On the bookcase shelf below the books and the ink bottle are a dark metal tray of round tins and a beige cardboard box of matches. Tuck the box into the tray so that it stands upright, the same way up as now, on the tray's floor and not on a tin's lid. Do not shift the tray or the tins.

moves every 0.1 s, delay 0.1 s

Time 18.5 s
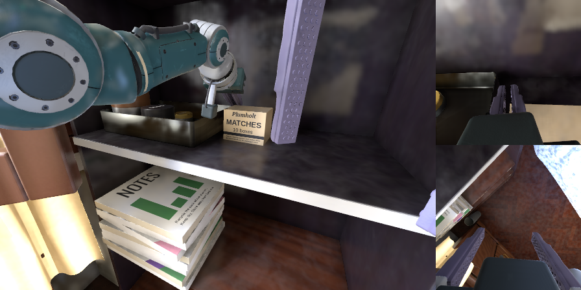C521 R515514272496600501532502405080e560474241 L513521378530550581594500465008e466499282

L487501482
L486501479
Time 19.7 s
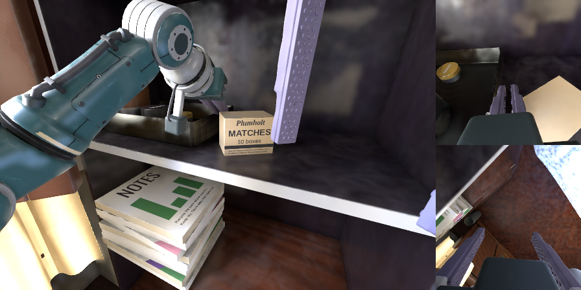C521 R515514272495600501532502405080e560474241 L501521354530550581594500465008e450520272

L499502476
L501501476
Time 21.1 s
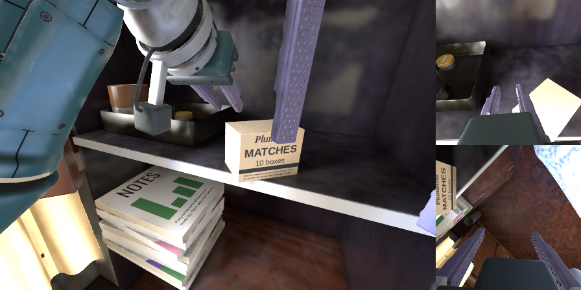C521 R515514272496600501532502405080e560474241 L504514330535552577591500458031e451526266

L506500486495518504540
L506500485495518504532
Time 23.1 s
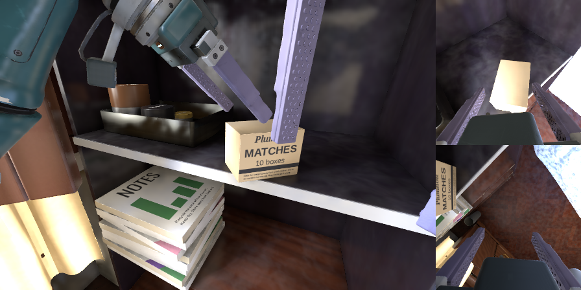C521 R515514272496600501532502405080e560474242 L509515317566568532544500410080e444518275

L506508500500513500500
L510513502500508500500
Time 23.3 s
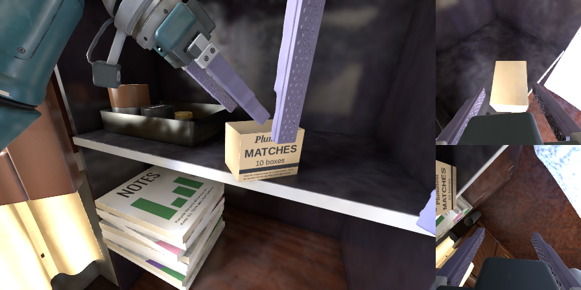C521 R515514272496600501532502405080e560474241 L510515316569568524533500405080e443516276

L515519504
L518522505
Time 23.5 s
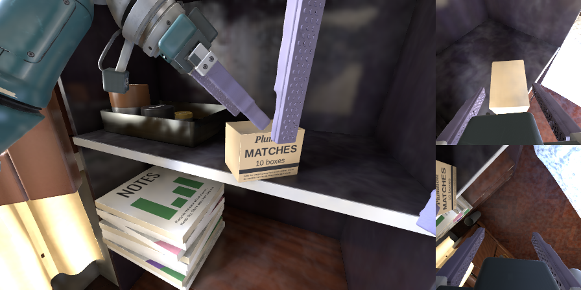C521 R515514272496600501532502405080e560474241 L512518317570568519526500404080e444516276

L518522505
L516519504
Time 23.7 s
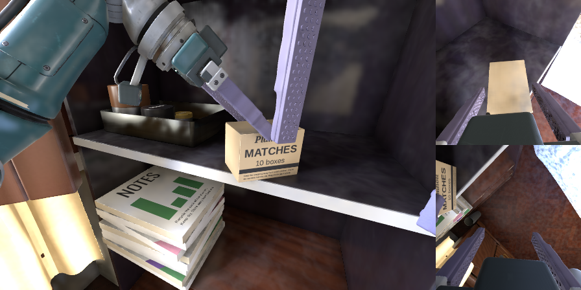C521 R515514272496600501532502405080e560474241 L515522318571568519526500403080e445517275

L510512503
hold
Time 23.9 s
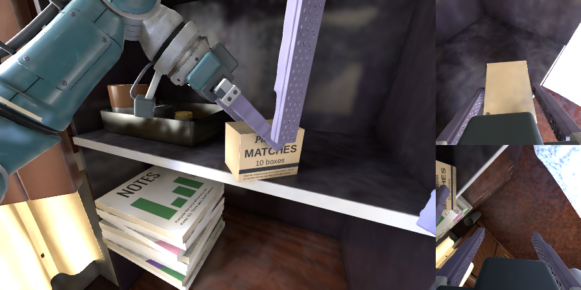C521 R515514272496600501532502405080e560474242 L518526319571568519526500403080e447518274

L501501500
L500500500500500500497
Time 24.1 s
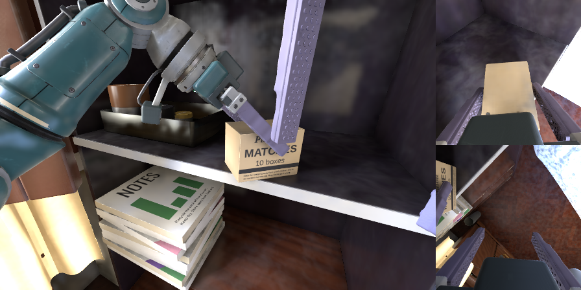C521 R515514272496600501532502405080e560474242 L519527319571568519526500403080e447519274

hold
hold
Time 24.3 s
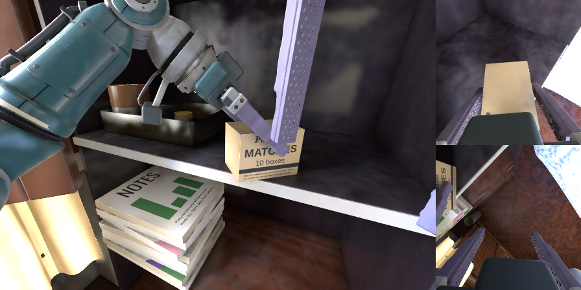C521 R515514272496600501532502405080e560474242 L520527319571568519526500403080e448519274

hold
L500500500500500500497
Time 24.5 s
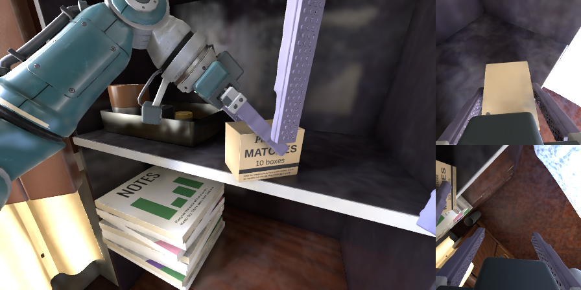C521 R515514272496600501532502405080e560474241 L519527319571568519526500403077e448519274

hold
L500500500500500500497
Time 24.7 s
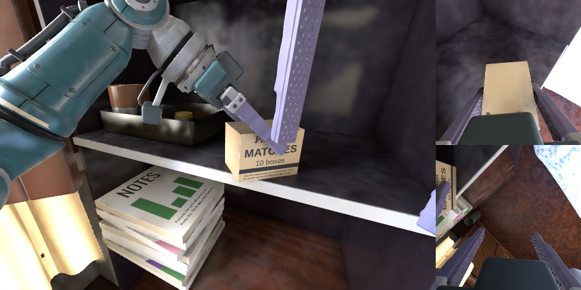C521 R515514272496600501532502405080e560474241 L519527319571568519526500403074e448519274

hold
L500500500500500500497
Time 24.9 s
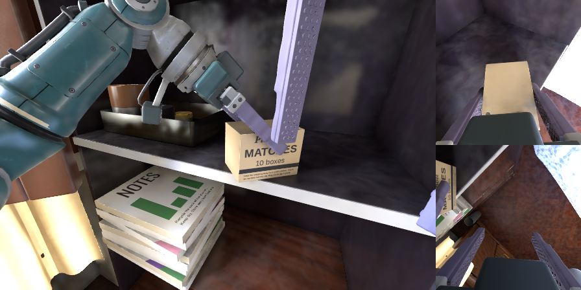C521 R515514272496600501532502405080e560474241 L519527319571568519526500403071e448519274

hold
L500500500500500500497
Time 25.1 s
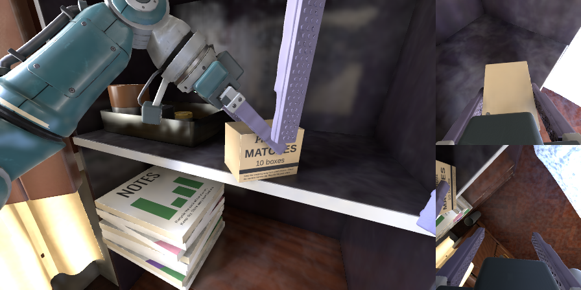C521 R515514272496600501532502405080e560474241 L519527319571568519526500403069e448519274

hold
L500499500500500500497
L500489500501499499500
L500478501501497498500
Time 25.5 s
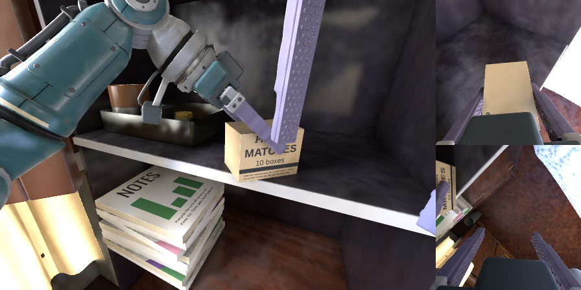C521 R515514272496600501532502405080e560474242 L519527319571568519526500403069e448519274

L498466506501495497500
L495461511501494497500
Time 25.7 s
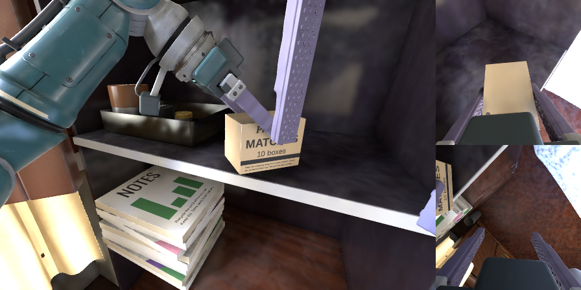C521 R515514272496600501532502405080e560474242 L519522319571567521528500404069e448518275

L493463514501495497500
L493472515500496498500
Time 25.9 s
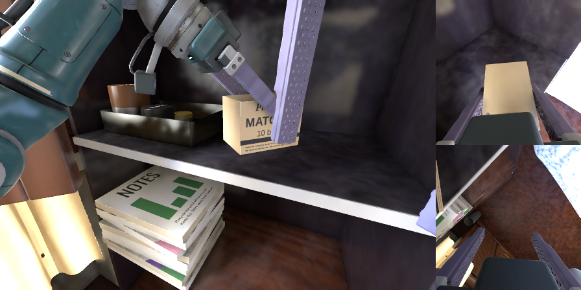C521 R515514272496600501532502405080e560474242 L518514322571565524532500405069e449515277

L496485510
L498494505
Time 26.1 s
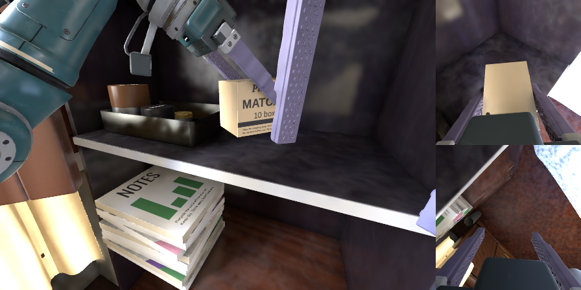C521 R515514272496600501532502405080e560474241 L517509324572565526534500406069e449511279

hold
hold
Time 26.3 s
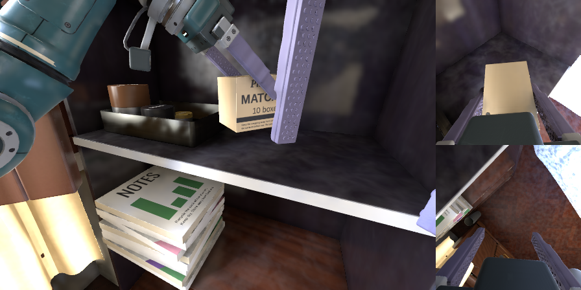C521 R515514272496600501532502405080e560474241 L517508325572565526534499406069e449510280

hold
L496500511501496500500
L492500525501492500500
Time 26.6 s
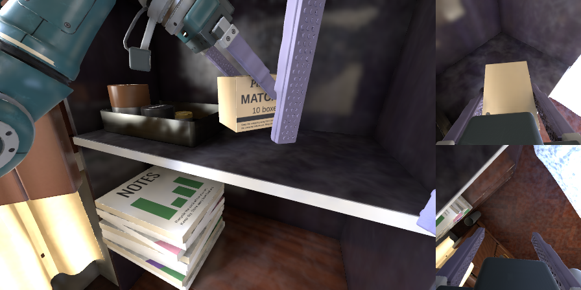C521 R515514272496600501532502405080e560474242 L517508325572565526535500406069e449510280

L486500539500486500500
L483499547500483500500
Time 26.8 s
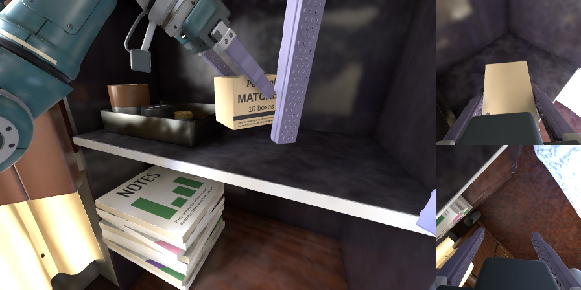C521 R515514272496600501532502405080e560474242 L515508331570564531541500409069e449510281

L480500550500481500500
L480500550500480500500
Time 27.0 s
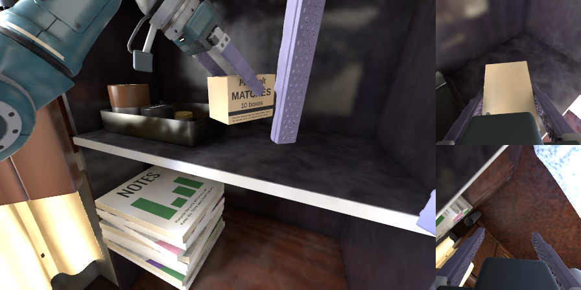C521 R515514272496600501532502405080e560474242 L511508340566565539551500414069e449507282

L479500547500479501500
L479499543500479501500
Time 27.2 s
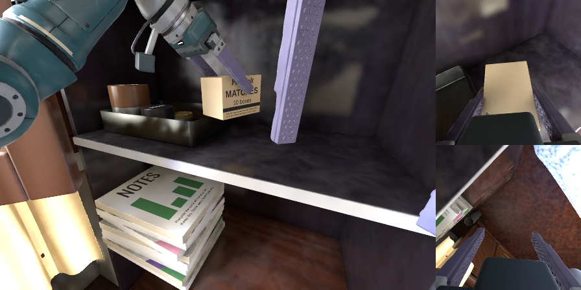C521 R515514272496600501532502405080e560474242 L508509350560565547562499422069e449505283

L479499539500479501500
L479500536500479500500
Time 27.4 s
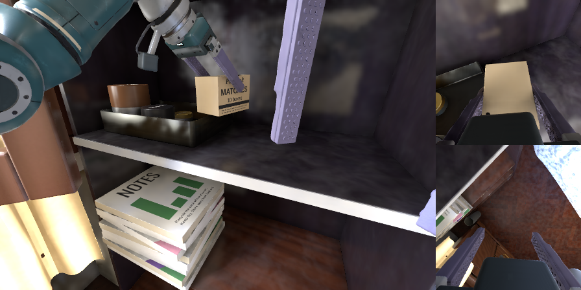C521 R515514272496600501532502405080e560474242 L503509358552566554572500431069e450502285

L478500534500479500500
L476500533500479500500
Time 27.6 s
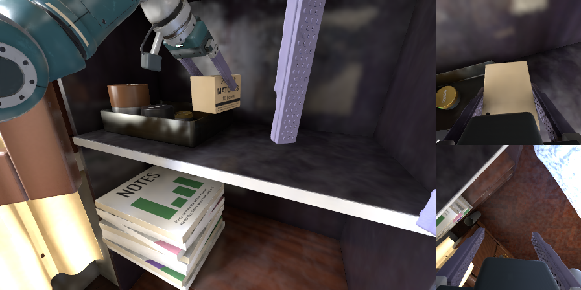C521 R515514272496600501532502405080e560474242 L499509365545566561581499441069e451499286

L474500534500480501500
L474502534500481501500
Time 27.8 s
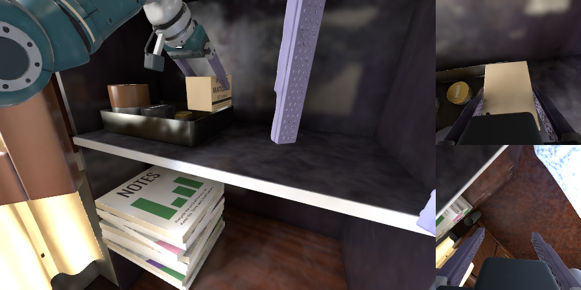C521 R515514272496600501532502405080e560474242 L495509371536566566588499453069e453496287

L479509527500485501500
L485517518499490501500
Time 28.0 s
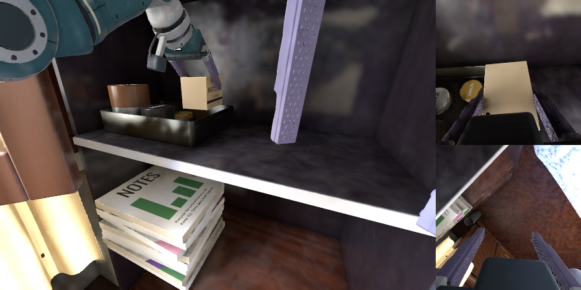C521 R515514272496600501532502405080e560474242 L490509378527566570593500464069e454491288

L492526509499495501500
L497529503499498501500
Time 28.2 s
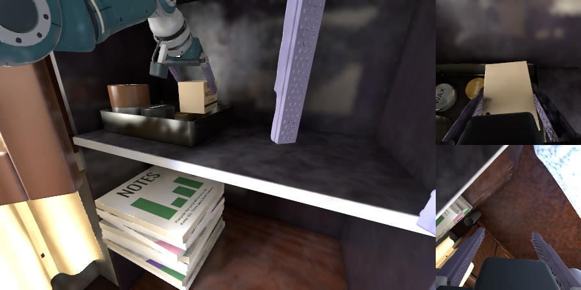C521 R515514272496600501532502405080e560474242 L487513381523567570595500469069e456488288

L500528500499499500500
L500522500
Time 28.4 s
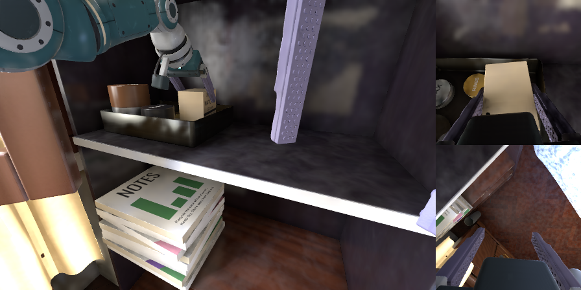C521 R515514272496600501532502405080e560474241 L487519381522568570595500470069e456489288

L500517500
L500514500
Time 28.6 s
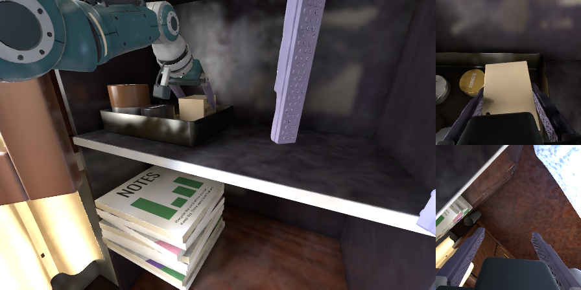C521 R515514272496600501532502405080e560474242 L487523381522568570596500470069e456491287

L500509500
L500504500
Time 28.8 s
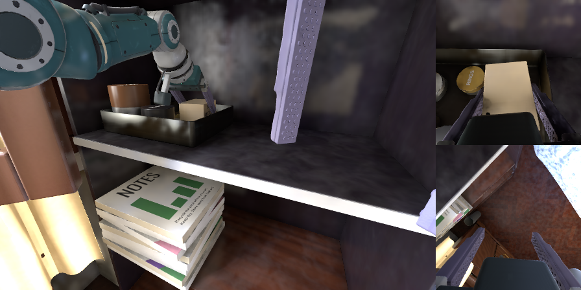C521 R515514272496600501532502405080e560474242 L487526381522568570596500470069e456493287

hold
hold
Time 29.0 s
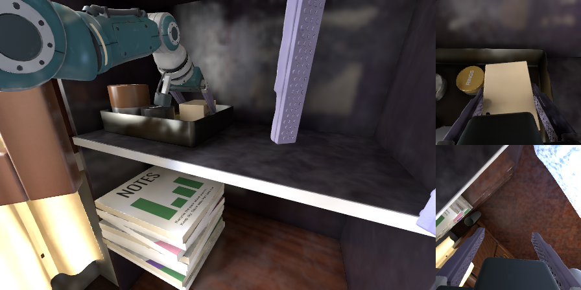C521 R515514272496600501532502405080e560474241 L487526381522568570595500470069e456493287

L500500500
hold
hold
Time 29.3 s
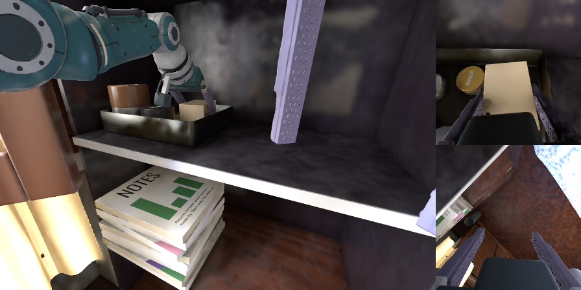C521 R515515272496600501532502405080e560474241 L487526381522568570596500470069e456493287

hold
L500500500500500500511
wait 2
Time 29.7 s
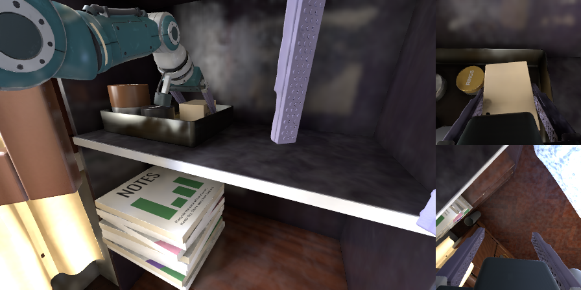C521 R515514272496600501532502405080e560474241 L487526381522568570595500470069e456493287

hold
hold
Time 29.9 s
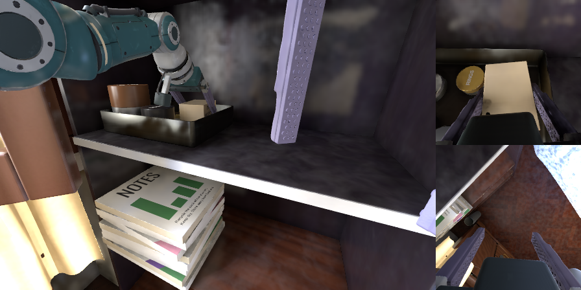C521 R515514272496600501532502405080e560474241 L487526381522568570595500470076e456493287

hold
hold
L499492497
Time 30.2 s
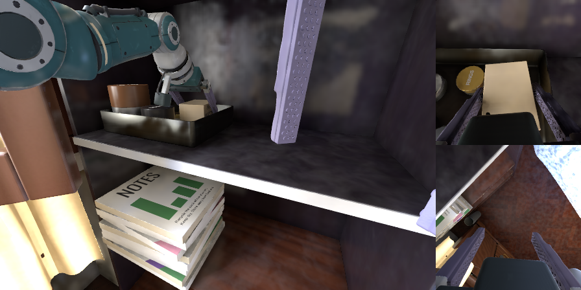C521 R515514272496600501532502405080e560474241 L487526381522568570595500470080e456493287

L498482493
L497472489
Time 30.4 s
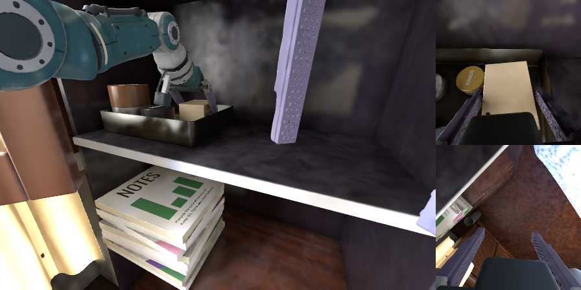C521 R515514272496600501532502405080e560474241 L487525381522568570595500470080e456493287

L498469486
L505474477499500501500
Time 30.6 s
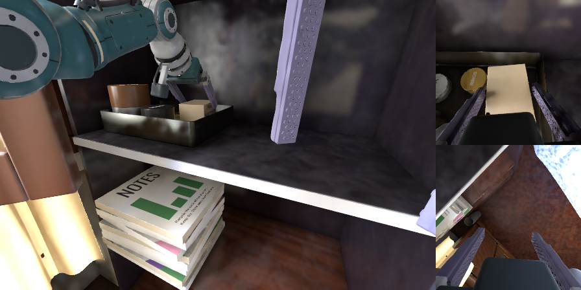C521 R515514272496600501532502405080e560474241 L486520379522568570595500470080e454495287

L514485466498500501500
L523494455497500501500
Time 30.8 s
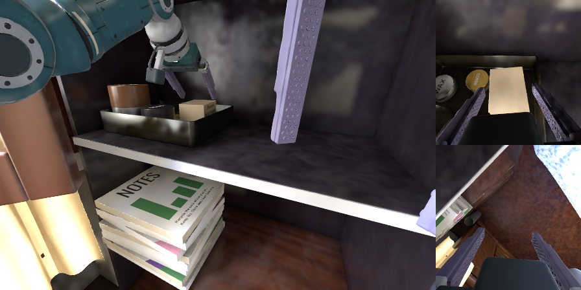C521 R515514272495600501532502405080e560474241 L486514375522568570596500470080e453496286

L526499451496500501500
L525500455
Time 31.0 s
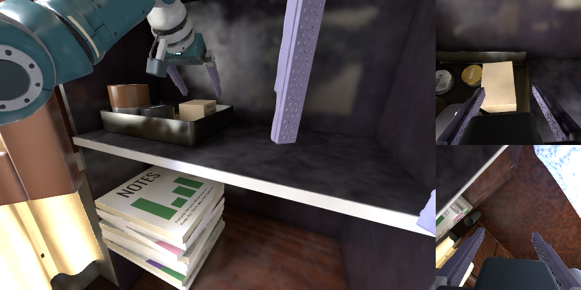C521 R515514272496600501532502405080e560474241 L490512367521569569596500470080e453500285

L520501464497500500500
L513501478
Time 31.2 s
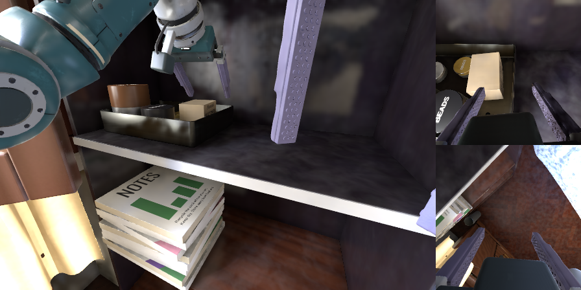C521 R515514272496600501532502405080e560474242 L495512358521571568596500471080e455504283

L506501490
hold
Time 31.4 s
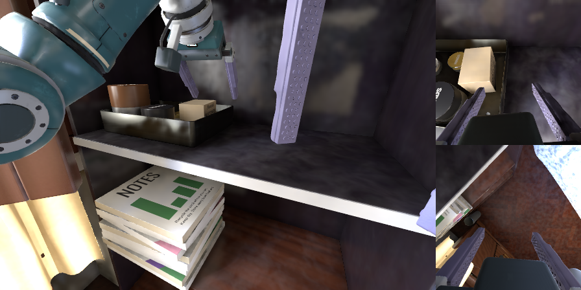C521 R515514272496600501532502405080e560474242 L498512353521571567596500471080e456506282

hold
hold
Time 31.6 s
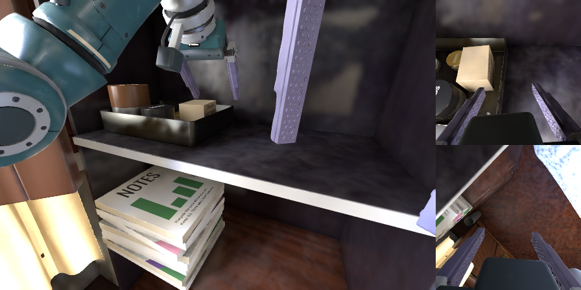C521 R515514272496600501532502405080e560474241 L498513352521572567596500471080e456506282

hold
hold
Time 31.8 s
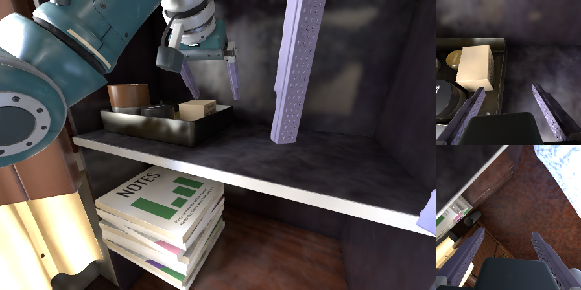C521 R515514272496600501532502405080e560474241 L498513352521572566596500470080e456506282

hold
hold
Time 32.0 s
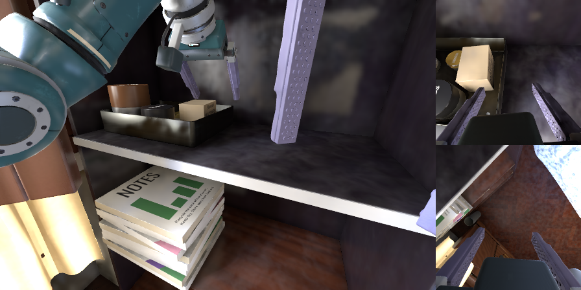C521 R515514272496600501532502405080e560474241 L498513352521572566596500470080e456506282

hold
hold
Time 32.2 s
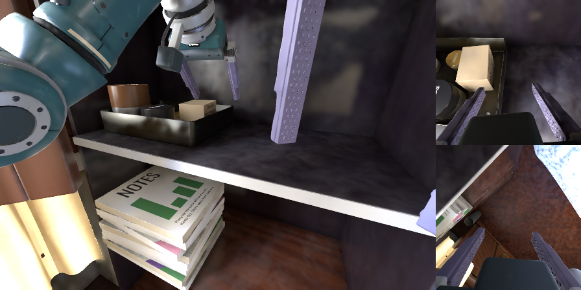C521 R515514272496600501532502405080e560474241 L498513352521572566596500470080e456506282

done
